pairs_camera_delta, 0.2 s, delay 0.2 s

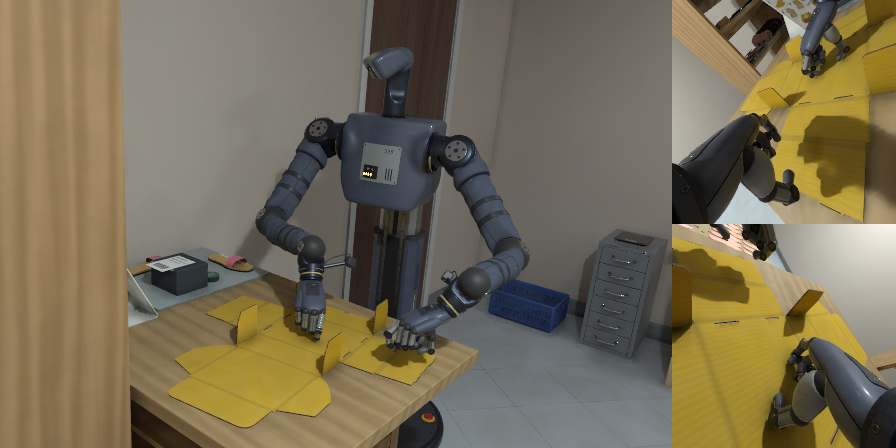R -52 280 1456, -7 96 26, 10 27 -96, 29, tips 16 16 107, 16 78 107, 6 43 75, -10 40 66, -22 39 60. L 161 295 1314, -21 95 24, 96 16 22, 30, tips 16 -16 107, 16 -78 108, 6 -43 74, -10 -40 66, -22 -39 59. Base. Camera 661, 7 -96 -27

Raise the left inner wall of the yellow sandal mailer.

R: position x=-2 y=+15 z=+5 rotation rx=+0.3 ry=+0.3 rz=+0.1 grip=+3 thumb thumb_x=+2 thumb_y=-2 thumb_z=+0 index index_x=-1 index_y=+3 index_z=+1 middle middle_x=+0 middle_y=+0 middle_z=+0 ring ring_x=+0 ring_y=+0 ring_z=+0 little little_x=+1 little_y=+0 little_z=-1 | L: position x=+5 y=+8 z=+0 rotation rx=-0.2 ry=+7.9 rz=+2.8 grip=-1 thumb thumb_x=+0 thumb_y=+0 thumb_z=+0 index index_x=+0 index_y=+0 index_z=+0 middle middle_x=+0 middle_y=+0 middle_z=+0 ring ring_x=+0 ring_y=+0 ring_z=+0 little little_x=+0 little_y=+0 little_z=+0 | base forward=+0 left=+0 turn_left=+0.0
